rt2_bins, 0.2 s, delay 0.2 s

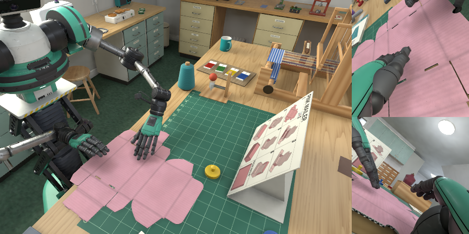R 390 -44 902, 82 1 -58, 58 0 82, 96, tips 15 -12 123, 21 106 124, 4 106 125, -13 107 122, -28 104 102. L 496 125 885, 0 0 -100, -18 98 0, 28, tips 55 -104 74, 26 -141 101, 5 -153 102, -17 -145 97, -40 -121 88. Base. Camera 949 -414 1615, -39 66 -64, 85 53 3

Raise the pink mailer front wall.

0 128 128 128 128 128 128 0 128 128 128 128 128 128 128 128 128 128 128 128 128 128 128 127 128 125 128 128 128 181 128 128 128 128 128 128 128 128 128 128 128 128 128 130 130 128 128 128
